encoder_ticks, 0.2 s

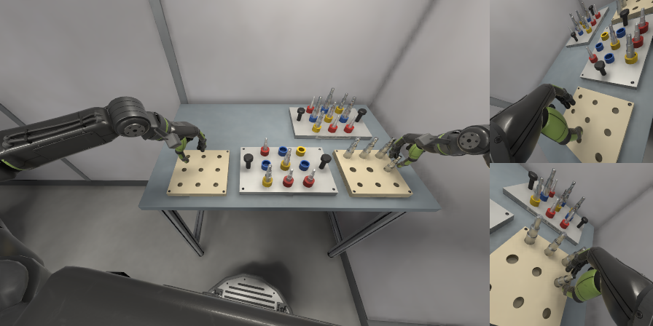R joints 70 64 -74 78 78 -49 8, 583 -426 83, 1 0 -100, 99 12 1, 25, tips 15 27 125, 24 67 126, 6 67 126, -10 40 66, -21 39 59. L joints 75 72 -77 123 68 -57 30, 448 244 127, 1 -1 -100, -90 43 -1, 46, tips 15 -16 124, 23 -78 126, 7 -77 125, -10 -41 66, -21 -39 59. Torso joints 436. Base. Camera 98 13 550, 62 12 -77, 18 -98 0
2849,2779,1209,2932,2931,1486,2133,25,15,27,125,24,67,126,6,67,126,-10,40,66,-21,39,59,2901,2869,1167,3443,2821,1398,2384,46,15,-16,124,23,-78,126,7,-77,125,-10,-41,66,-21,-39,59,436,0,0,2048

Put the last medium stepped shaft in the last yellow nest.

2837,2776,1207,2928,2927,1499,2134,12,15,34,124,24,60,125,6,61,125,-10,41,66,-21,39,59,2901,2869,1167,3443,2821,1398,2384,46,15,-16,125,23,-78,125,7,-78,125,-10,-41,66,-21,-39,59,436,0,0,2048
